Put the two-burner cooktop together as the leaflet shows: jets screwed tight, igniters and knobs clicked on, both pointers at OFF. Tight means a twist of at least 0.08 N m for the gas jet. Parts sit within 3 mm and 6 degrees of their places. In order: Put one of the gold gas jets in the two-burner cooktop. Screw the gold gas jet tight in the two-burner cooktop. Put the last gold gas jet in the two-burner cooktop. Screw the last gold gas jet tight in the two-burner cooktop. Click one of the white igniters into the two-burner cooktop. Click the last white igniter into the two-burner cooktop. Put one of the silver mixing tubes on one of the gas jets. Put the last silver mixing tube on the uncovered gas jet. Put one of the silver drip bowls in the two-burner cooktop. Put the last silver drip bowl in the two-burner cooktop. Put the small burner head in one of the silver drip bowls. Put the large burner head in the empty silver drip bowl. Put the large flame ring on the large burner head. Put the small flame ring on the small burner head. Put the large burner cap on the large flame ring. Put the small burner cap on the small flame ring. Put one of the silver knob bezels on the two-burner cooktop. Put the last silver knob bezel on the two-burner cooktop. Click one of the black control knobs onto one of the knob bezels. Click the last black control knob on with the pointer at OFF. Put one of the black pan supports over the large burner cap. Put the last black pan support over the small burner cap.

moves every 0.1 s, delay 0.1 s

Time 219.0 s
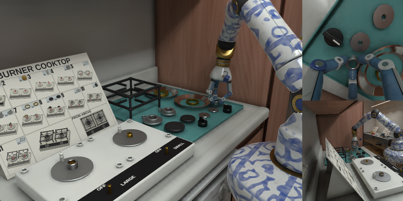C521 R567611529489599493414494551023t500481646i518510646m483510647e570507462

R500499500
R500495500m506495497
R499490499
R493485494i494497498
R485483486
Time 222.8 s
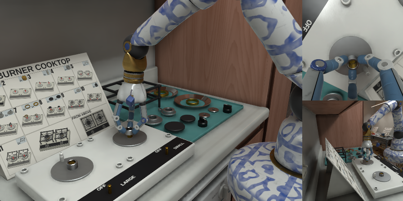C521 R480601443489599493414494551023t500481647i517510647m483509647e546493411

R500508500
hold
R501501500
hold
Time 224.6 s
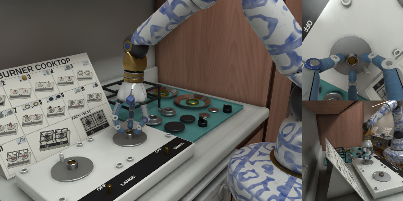C521 R480599443489599493414494551039t500472647i524514647m476513647e547493411

Rt500488503i511506503m489507503
Rt500458502i535520502m465521502
Rt500437492i554531493m443533491
Rt500438480i556533481m442534479
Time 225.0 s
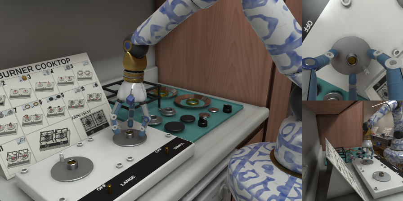C521 R480599443489599493414494551114t500432649i555532650m444532650e547493411

Rt500459479i540524478m460523478
Rt500481486
Rt500492493
Rt500494494
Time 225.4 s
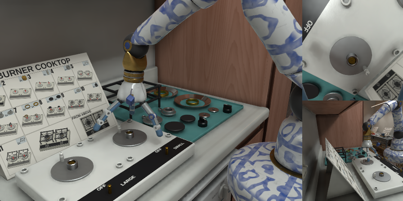C521 R480599443489599493414494551142t500392629i593554630m405555629e547493411

Rt500499498
R501496502t500505503i496497503m504497503
R503486505t500506504i495497503m505497503
R509482512t500505504i495497503m505497503
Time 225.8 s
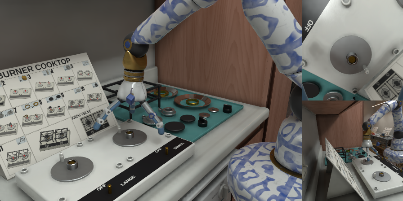C521 R481597444489599493414494551142t500395630i590552633m409553632e548492411

R518490527500499500500t500504504i497498502m504498503
R526502538501498499500t500499500m501499501
R529506544501498499500t500506504i490494507m510494507
R529506544501497498500t500501501i499499501m501500500
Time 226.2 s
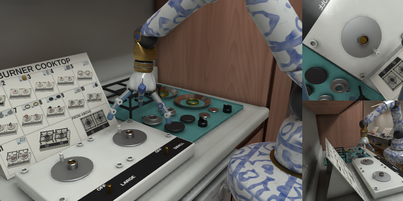C521 R490595458489599494413494549142t500398633i585549636m414550635e551491417

R528506545502497498500t500502502i502501499m499501499
R527507545502497498500e498506517
R528507544502497498500e498507518
R528507543502497498500e499507520
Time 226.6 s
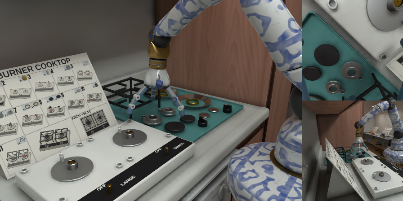C521 R503598478492600496410495544142t500399634i587550635m413550635e551493425

R528507544502497498500e499509522
R527507544502497498500
R527507544502497498500
R528507544502497499500
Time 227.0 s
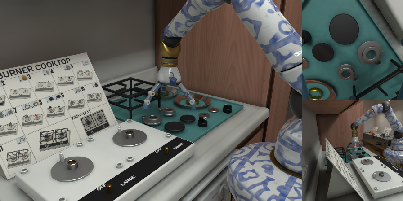C521 R514602497495600497408497540142t500400634i587550635m413550635e551498436

R529507544502497499500
R529507544502497498500
R528506544502497498500
R529506544502497498500
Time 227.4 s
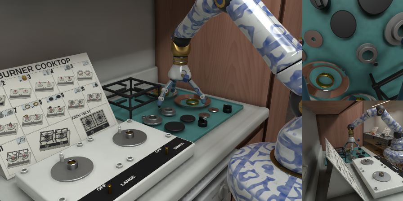C521 R527605517498600499406498535142t500400634i587550635m413550635e553504448

R531506545502498499500
R529506544502498499500
R526509540e507524526
R520512531501499500500
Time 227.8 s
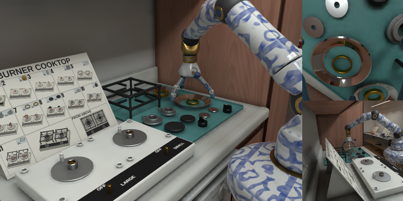C521 R539608535500600500405500532142t500400634i587550635m413550635e557514461

R511514517501499500500
R504513506
R501507501
hold
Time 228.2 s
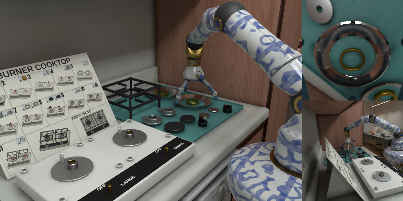C521 R542613540500600501405499531142t500400634i587550635m413550635e558519465

hold
hold
R499506500
R499511501t500504502i499499500m502499501
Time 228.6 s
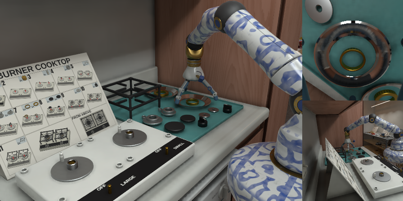C521 R542614540500600501405499531142t500400634i587550635m413550635e558519465

R500508501t500506504i497498502m504498503
Ri497498503m504498503
Rt500503503i496498504m504497504
R500500500t500503503i495498504m504498504
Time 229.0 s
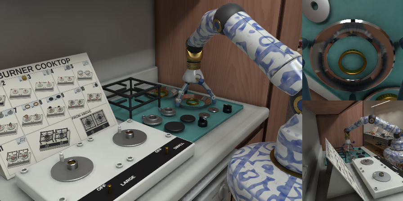C521 R542616540500600501405499531142t500405638i584548637m417548638e558520466

Rt500503503i494497505m504497504
Rt500505503i494497504m505497504
Rt500505503i494496504m506496504
Rt500505503i494496504m506497504
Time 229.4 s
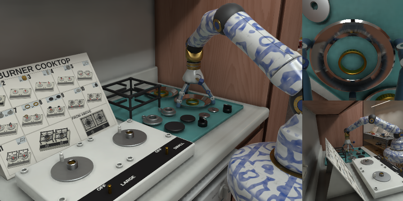C521 R542616540500600501405499531142t500410642i578545642m422545642e558520466

Rt500499499i499499500m505497503
Rt500500499i498499501m502499501
Rt500504501i493496503m506496502
Rt500508503i490494505m509495504
Ri490494505
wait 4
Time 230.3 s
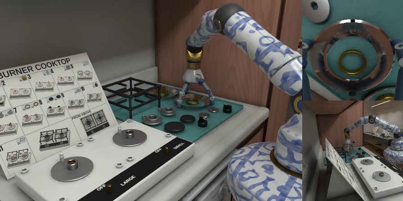C521 R542616540499600501405499531142t500411642i576544643m425543644e558520466

R500501500
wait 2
R500497500
R500491500
R500479500
R500469499
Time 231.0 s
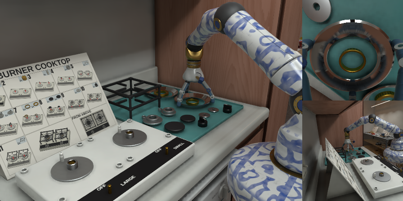C521 R542612540500600501405499531142t500411642i576544643m425543644e558519465

R496459494
R491456486
R482464473
R473476462
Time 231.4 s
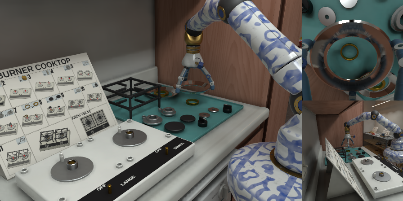C521 R538595534499600502405499531142t500411642i576544643m425543644e558509457

R468485457500499499500
R468491455t500507503i492495504m507496503e488481467
R467494455499498500500e489484468
R467495455
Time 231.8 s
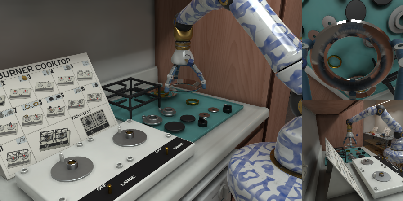C521 R524590515500600502405499530142t500412642i576544643m425543644e554500442

R469495457499499500500
R469495457499499500500
R468495456499498500500
R468496456
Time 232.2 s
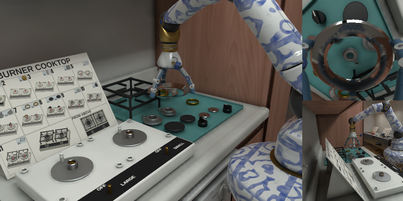C521 R511588496500600502404499528142t500412642i576544643m425543644e552494431

R468496456500498500500
R469495454500498500500
R470495454499498500500
R470495455499498500500
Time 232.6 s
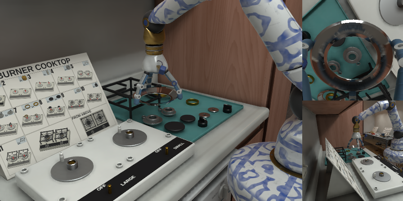C521 R497586476500600502403499525142t500412642i576544643m425543644e551492422

R469495456499498500500
R469495457e491502481
R468496456500498500500
R467496456500498500500
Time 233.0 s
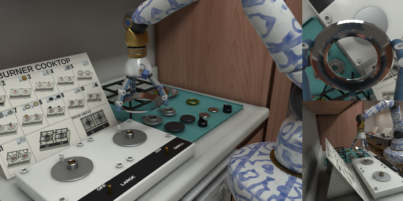C521 R483585456500600502403500523142t500412642i576544643m425543644e548492413

R468496458499498500500
R469496457
R469496456500499501500
R469497455500498501500
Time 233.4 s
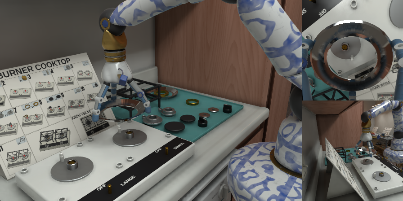C521 R470583438500600502402500521142t500412642i576544643m425543644e542496407

R468497455
R468497454
R469498454500499500500
R470502456500498501500
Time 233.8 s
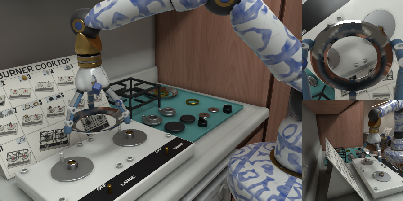C521 R456582417500600502402500519142t500412642i576544643m425543644e534503400

R472514462e480524484
R476526468
R485535479
R493538490
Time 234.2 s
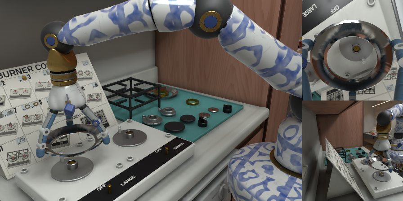C521 R446592403500600502402500518142t500412643i576544643m425543644e526513395

R498532497
R501522499
R501510500
hold
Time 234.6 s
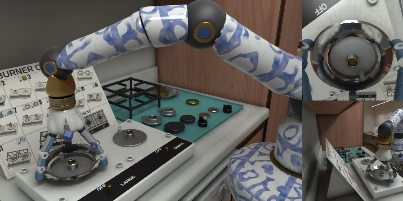C521 R446602402499600502402499518142t500412643i576544643m425543644e524516394

hold
R501500500
hold
Rt501507503i493496503m506495503
hold
